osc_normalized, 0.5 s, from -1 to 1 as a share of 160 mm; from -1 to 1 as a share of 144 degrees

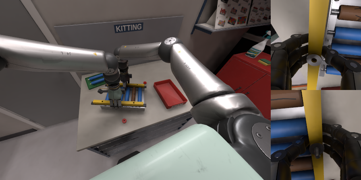R 658 -171 912, 6 -3 -100, 89 -45 7, 18, tips 0 -19 145, 23 17 147, 0 17 146, -23 17 147. L 462 -57 978, -8 2 -100, 89 -45 -8, 14, tips 0 16 143, 23 -15 146, 0 -15 146, -23 -15 146. Base. Head -23 49. Camera 128 -33 1477, 60 -26 -75, -40 -92 0

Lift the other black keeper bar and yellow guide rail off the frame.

[-0.003, 0.007, 0.000, 0.000, 0.000, 0.000, 1.00, 0.000, 0.177, -0.119, 0.000, -0.083, -0.048, 0.000, -0.084, -0.048, 0.000, -0.088, -0.047, -0.255, 0.308, -0.405, -0.017, 0.009, 0.000, 1.00, 0.000, 0.000, 0.000, 0.000, 0.000, 0.000, 0.000, 0.000, 0.000, 0.000, 0.000, 0.000, 0.000, 0.000, 0.000, 0.000, 0.000]
